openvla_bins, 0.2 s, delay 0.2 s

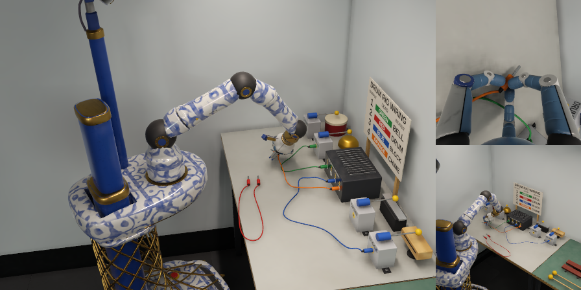R 253 32 2105, -22 37 90, 62 -66 42, 9, tips 0 -15 133, 7 4 129, -11 9 133. Base. Camera 1188, -6 -85 -53

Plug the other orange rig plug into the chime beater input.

128 128 128 128 128 128 13 128 128 128 128 128 128 128 128 128 128 128 128
